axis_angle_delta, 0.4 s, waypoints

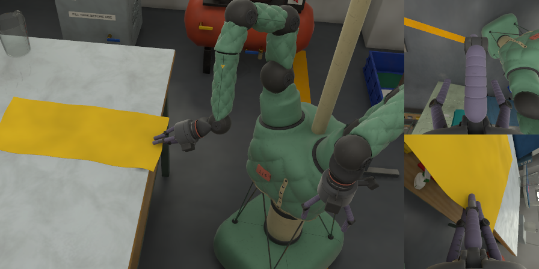R 446 -322 826, 60 -62 -51, 35 -36 86, 11. L 369 303 1046, 0 0 -100, 0 -100 0, 102. Camera 1048 569 2027, -46 -50 -73, -77 64 4

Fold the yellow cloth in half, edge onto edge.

right position: 0.2 -0.1 0.0; rotation: -0.29 -0.65 0.71 0.7; gripper: 0.4
left position: 0.0 0.0 0.0; rotation: 1.00 0.04 -0.07 0.1
